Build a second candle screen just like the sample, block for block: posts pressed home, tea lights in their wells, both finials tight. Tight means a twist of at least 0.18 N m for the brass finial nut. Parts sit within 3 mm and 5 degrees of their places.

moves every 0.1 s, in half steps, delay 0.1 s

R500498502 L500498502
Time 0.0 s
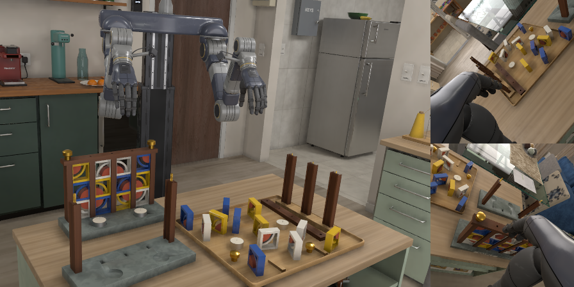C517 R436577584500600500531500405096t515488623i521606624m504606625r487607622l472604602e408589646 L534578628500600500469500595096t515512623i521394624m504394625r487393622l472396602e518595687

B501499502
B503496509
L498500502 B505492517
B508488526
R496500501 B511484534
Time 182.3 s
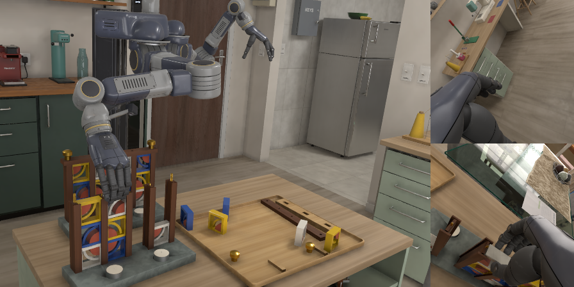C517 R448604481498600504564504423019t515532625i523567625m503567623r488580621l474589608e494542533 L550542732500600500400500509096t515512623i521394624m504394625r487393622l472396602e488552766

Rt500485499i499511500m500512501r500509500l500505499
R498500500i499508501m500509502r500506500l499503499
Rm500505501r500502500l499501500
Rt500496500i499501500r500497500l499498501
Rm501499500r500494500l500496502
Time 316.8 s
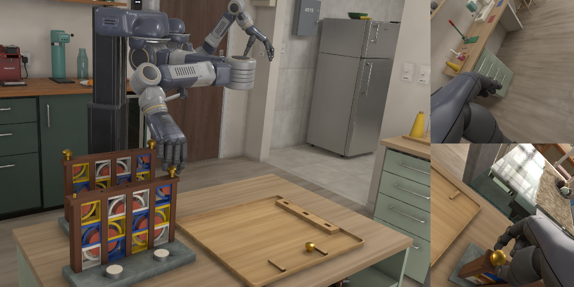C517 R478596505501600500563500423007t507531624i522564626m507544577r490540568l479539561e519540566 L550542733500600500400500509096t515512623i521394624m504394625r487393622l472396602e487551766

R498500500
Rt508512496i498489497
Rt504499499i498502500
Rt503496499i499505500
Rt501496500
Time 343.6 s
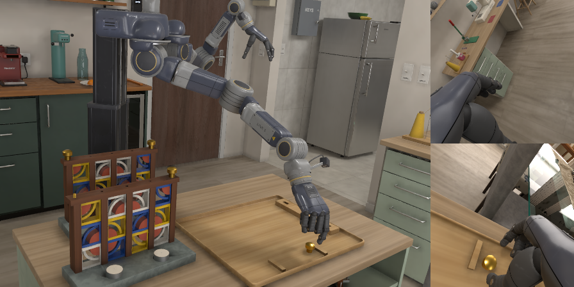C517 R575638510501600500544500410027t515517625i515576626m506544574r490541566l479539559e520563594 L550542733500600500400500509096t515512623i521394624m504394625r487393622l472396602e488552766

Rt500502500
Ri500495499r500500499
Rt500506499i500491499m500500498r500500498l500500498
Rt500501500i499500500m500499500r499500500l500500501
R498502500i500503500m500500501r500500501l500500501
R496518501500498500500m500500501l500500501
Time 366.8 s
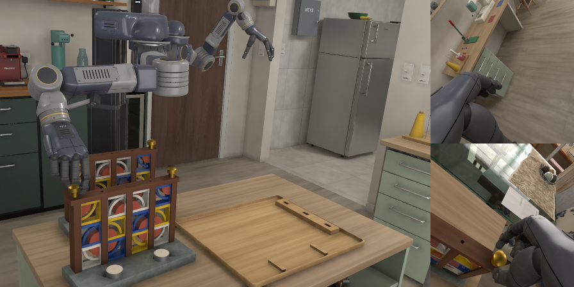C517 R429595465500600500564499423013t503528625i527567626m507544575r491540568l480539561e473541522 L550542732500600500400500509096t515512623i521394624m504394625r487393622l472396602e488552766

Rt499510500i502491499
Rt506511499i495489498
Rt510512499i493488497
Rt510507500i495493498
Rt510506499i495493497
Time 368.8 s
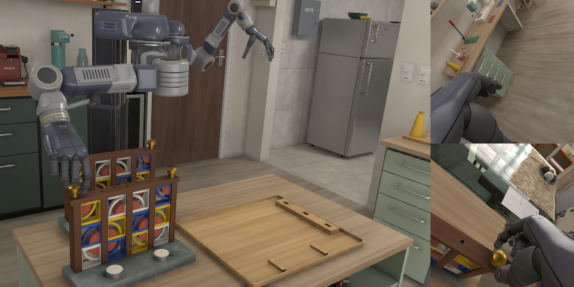C517 R429595465500600500564499423010t500529625i530565626m507544575r491540568l480539561e473541522 L550542732500600500400500509096t515512623i521394624m504394625r487393622l472396602e488552766

Rt504511499i498490498
Rt509512499i493488498
Rt510507500i494491498
Rt510506499i495493498
Rt511506499i495494497
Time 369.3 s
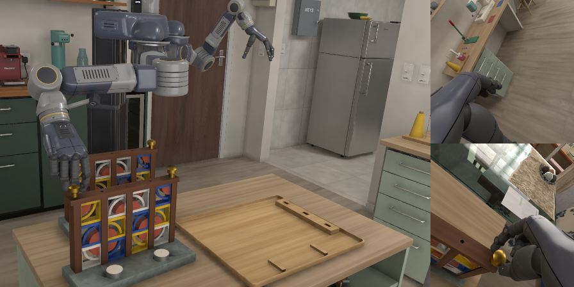C517 R429595465500600500564499423002t502535625i528559625m507544575r491540568l480539561e473541522 L550542732500600500400500509096t515512623i521394624m504394625r487393622l472396602e488552766

Rt511507498i494494497
Rt512508498i494494497
Rt512509497i493493497
Rt513510497i494492497
Ri495491497
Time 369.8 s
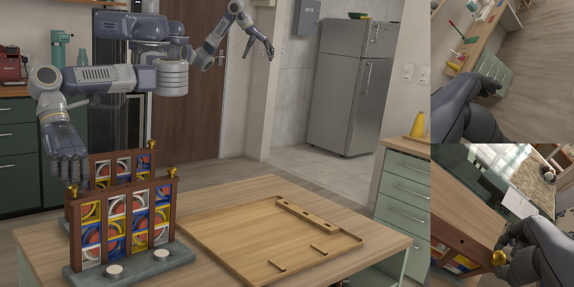C517 R429595465501600500564499423009t509530625i520564625m507544575r491540568l480539561e473541522 L550542732500600500400500509096t515512623i521394624m504394625r487393622l472396602e488552766

Rt510512496i496490497
Rt505500499i496501500
Rt504498499i498504500
Rt502496500i499505500
Rt498497500i502504500
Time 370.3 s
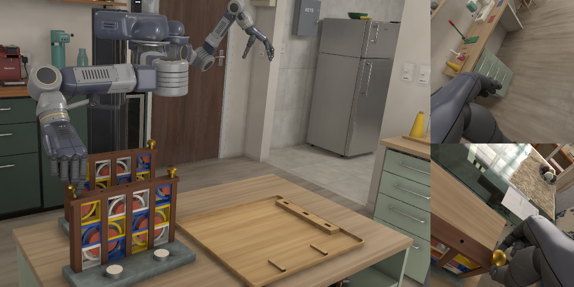C517 R429595465501600500564499423014t516527624i515567625m507544575r491540568l480539561e473541522 L550542732500600500400500509096t515512623i521394624m504394625r487393622l472396602e488552766

Rt491500500i509501500
Rt485504500i515496500
Rt484508500i515493500
Rt491509500i509492500
Rt500510500i500491499
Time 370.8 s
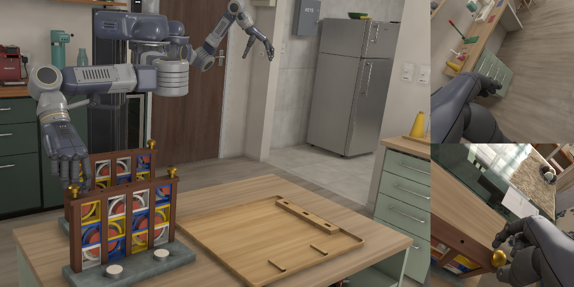C517 R429595465500600500564499423010t500530625i531565626m507544575r491540568l480539561e473541522 L550542732500600500400500509096t515512623i521394624m504394625r487393622l472396602e488552766

Rt508512499i494489497
Rt510511499i493489497
Rt510507500i495493498
Rt510506499
Rt511506498i494494497
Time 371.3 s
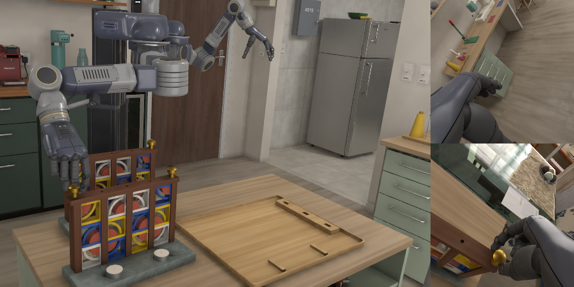C517 R429595465500600500564499423002t502535625i528559626m507544575r491540568l480539561e473541522 L550542732500600500400500509096t515512623i521394624m504394625r487393622l472396602e488552766

Rt512507498i494493497
Rt513508497i493493496
Rt513509497i494492497
Rt513511497i494492497
Ri495490497
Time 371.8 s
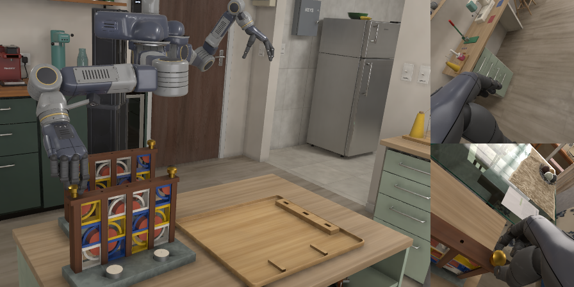C517 R429595465501600500564499423009t510530625i520563625m507544575r491540568l480539561e473541522 L550542732500600500400500509096t515512623i521394624m504394625r487393622l472396602e488552766

Rt509513496i497490497
Rt504499499i498503500
Rt503496499i499505500
Rt500496500i500505500
Rt494498500i506503500
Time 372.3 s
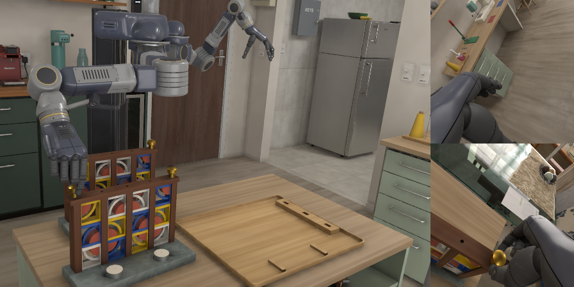C517 R429595465501600500564499423015t517526624i515568625m507544575r491540568l480539561e473541522 L550542732500600500400500509096t515512623i521394624m504394625r487393622l472396602e488552766

Rt486502500i512498500
Rt483507500i515494500
Rt488509500i512492500
Rt497510500i504491499
Rt506511499i497489498
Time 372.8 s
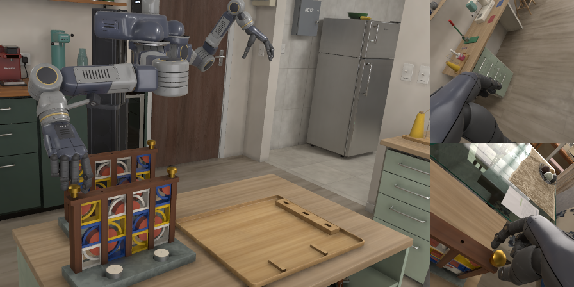C517 R429595465500600500564499423005t499533625i532562625m507544575r491540568l480539561e473541522 L550542732500600500400500509096t515512623i521394624m504394625r487393622l472396602e488552766

Rt509512499i493488497
Rt510507500i494493498
hold
Rt511506499i495494498
Rt511507498i494494497
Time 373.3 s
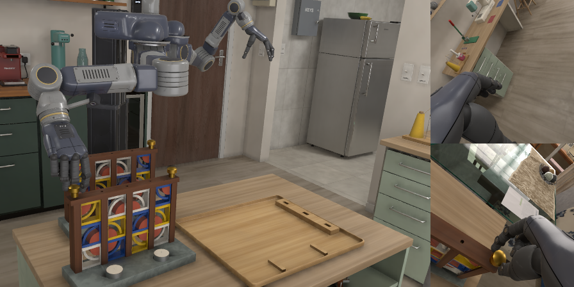C517 R429595465500600500564499423002t502534625i528559625m507544575r491540568l480539561e473541522 L550542732500600500400500509096t515512623i521394624m504394625r487393622l472396602e488552766

Rt512508497i493494497
Rt512509497i493493497
Rt512510497i494492497
Rt511511497i495491497
Rt510512496
